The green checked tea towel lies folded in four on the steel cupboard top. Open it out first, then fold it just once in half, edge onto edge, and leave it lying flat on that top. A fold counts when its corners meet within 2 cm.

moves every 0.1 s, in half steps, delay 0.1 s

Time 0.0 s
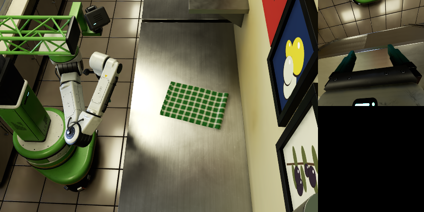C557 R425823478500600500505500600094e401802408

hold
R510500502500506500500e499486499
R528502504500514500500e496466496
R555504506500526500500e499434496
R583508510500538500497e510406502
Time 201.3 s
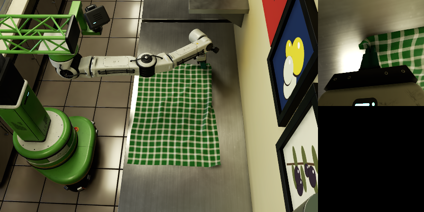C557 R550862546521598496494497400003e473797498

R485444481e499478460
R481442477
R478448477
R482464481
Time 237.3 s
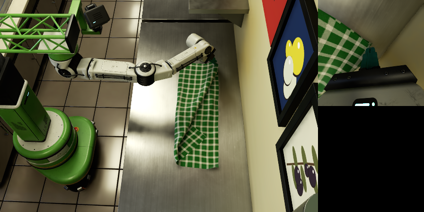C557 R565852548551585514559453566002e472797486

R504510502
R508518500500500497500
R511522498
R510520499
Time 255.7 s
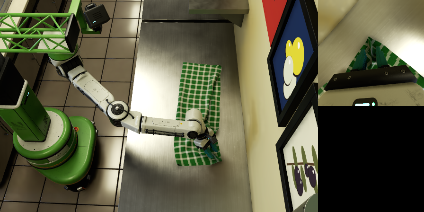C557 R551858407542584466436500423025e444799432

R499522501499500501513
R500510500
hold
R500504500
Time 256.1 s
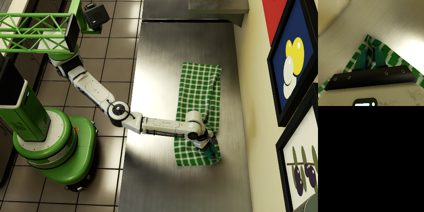C557 R551861407542584465436499423034e444800432

hold
hold
R499504501500500500511
hold
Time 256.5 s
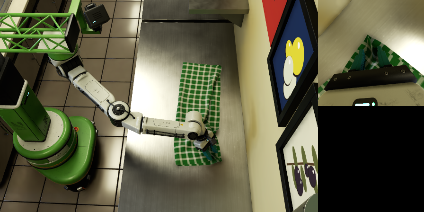C557 R551861407542584465436499423046e444800432

R499504499500502500504
R497504491500504500500
R494504481501508501500
R490504474501512501500
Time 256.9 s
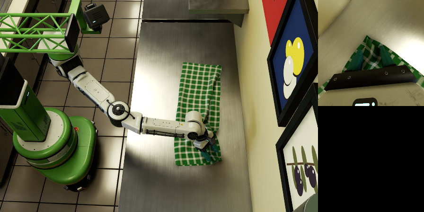C557 R550861405541584464434500425050e444800432

R487504471500514500500
R487504468500514500500
R486504467500514500500
R488504473500512500500
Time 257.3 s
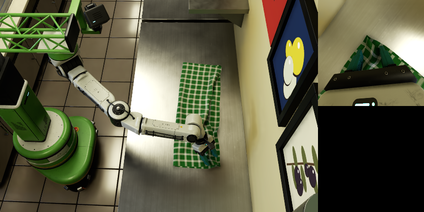C557 R548861400538584460427500431050e445800432

R489504477500510500500
R492504486
R496504493500504503500
hold
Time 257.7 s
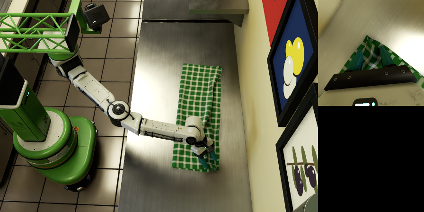C557 R547861397535584458424500435050e445800433

R500504500500500500500
hold
hold
R499504499
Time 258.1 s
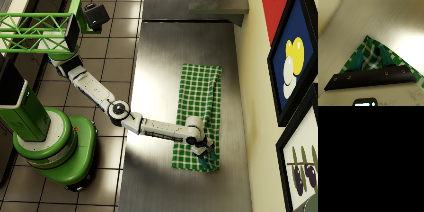C557 R547861397536584458424500435050e445800433

R499498499
R497490500
R496476501501498501500
R494458505501494504500
R493448510503484509500
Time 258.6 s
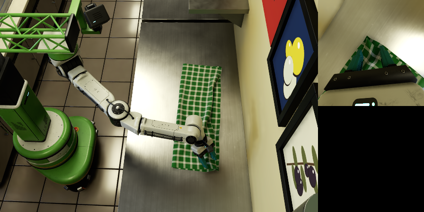C557 R546856397535584459425499434050e444797431

R490446515505468514500
R488450517506458519500
R488452519508452520500
R489460518508456517500
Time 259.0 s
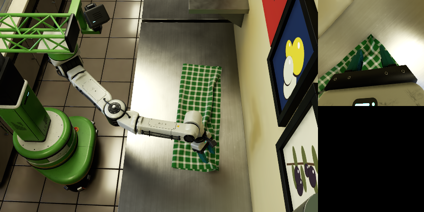C557 R544846401534590472447494415050e442792429

R491472511505466512500
R496484507504480507500
R498492504
R500498503500498500500
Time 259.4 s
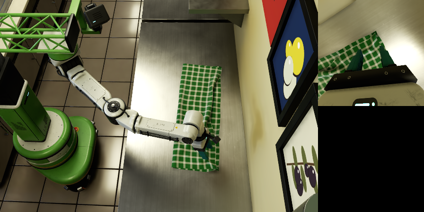C557 R543841402532593481462494408050e443790430

hold
hold
R504496519501498501500
R507494543501496501497
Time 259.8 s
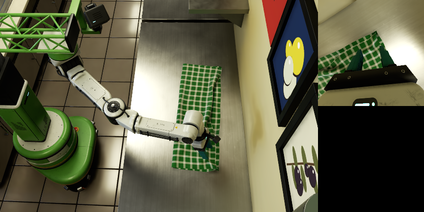C557 R543841403532593481463494407050e443790430

R513488573501492504500
R517486594503490506500
R520482610503488506500
R519484614504488504500
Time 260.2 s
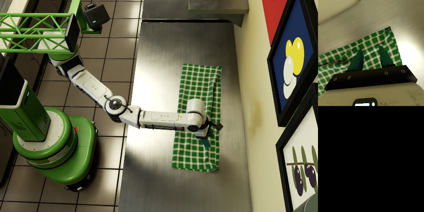C557 R546839422530594484470494405047e446788433

R519482614505486506500
R520482612505486506497
R520482612503488506500
R520484612504488504500e535496544
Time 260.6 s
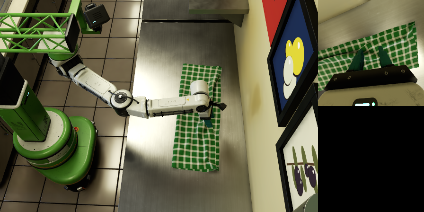C557 R550835446528595490479496402044e452786440

R519484614504486504500e537498548
R519484611504486504497
R519482611504488504500
R519482605504488504500
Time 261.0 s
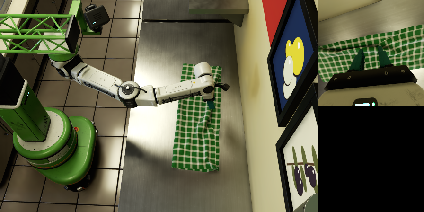C557 R554832470526597495488498401041e460785451

R514488583503490503500
R509492557501494501500
R505494528
hold
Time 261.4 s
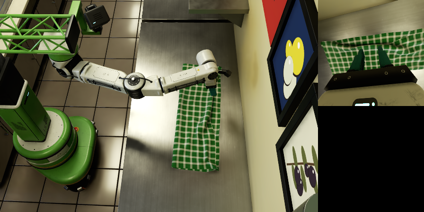C557 R556830483524597498493499400041e464783459

hold
hold
hold
R498508486506514500500
R495516469508534500500
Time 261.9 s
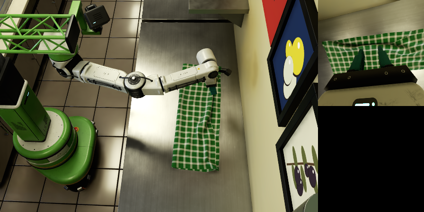C557 R556830482524597498490501401041e464784459

R493530446513558502500
R491538432515578505500
R489544420518590505500
R487544419517592503500
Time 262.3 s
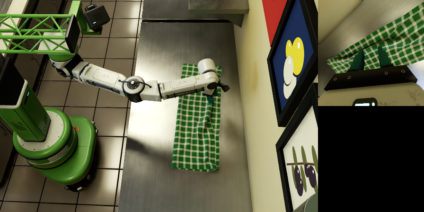C557 R554838469520598497441510420041e462787454

R489546420515592502500
R490542425514588503500
R491532440511570503500
R493522460507548502500
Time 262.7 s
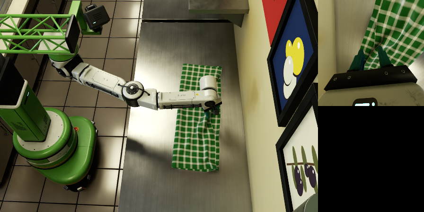C557 R552847453515599496406514470041e461792452

R496510479501524501500
hold
hold
hold
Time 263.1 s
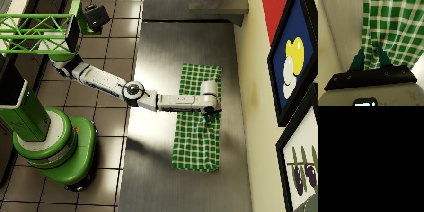C557 R552848451514599496403513480041e461792453

R501500516501504499500
R500500533503508500500
R502500558504514502500
R504500578504520504500
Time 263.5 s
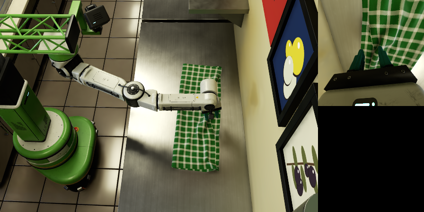C557 R552848457514599496402513486041e462792454

R504502592505524506500
R504502595507524504500
R502502593506524503500
R503502588506522503500
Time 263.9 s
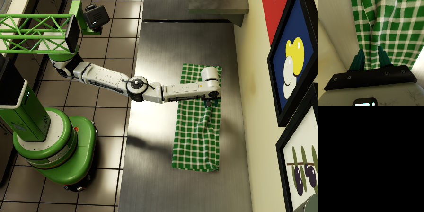C557 R553849476510599498401510504041e466792462

R502502567503516503500
R501500542503512503500
R501498521
hold
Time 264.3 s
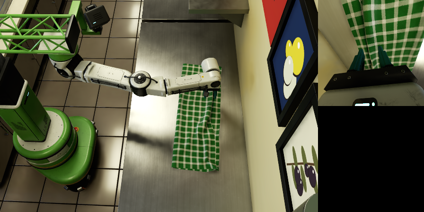C557 R553849487508600499401508513041e468793468

hold
hold
R502496511499486499500
R506492527497470494500
R512484551495448491500
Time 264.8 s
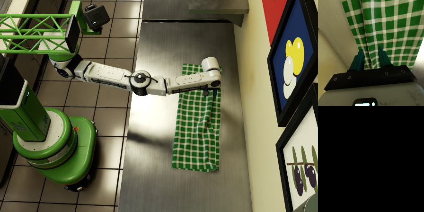C557 R554849489509600499401509506041e468792469

R518480566493430487500
R520476580491420487500
R521478581489416485500
R521484584485416484500
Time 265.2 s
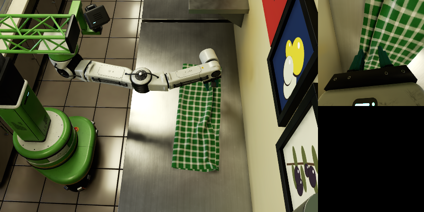C557 R557844503518598501411516456041e470790474

R522494586484416482500
R524504590484416482500
R524510590482418481500
R524512587479420481500
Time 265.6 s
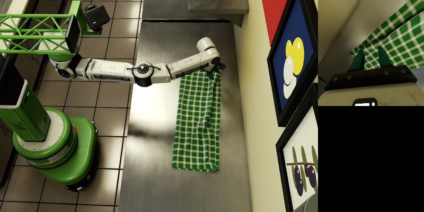C557 R562844522528596504456517412041e472791483

R523512583479426481500
R518510566484442485500
R511504541488462490500
R505500520495480494500
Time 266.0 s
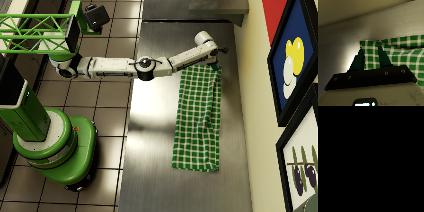C557 R566846537537593507503506400041e473792492

R501500507
R500500500
hold
hold
R495510477500506506489
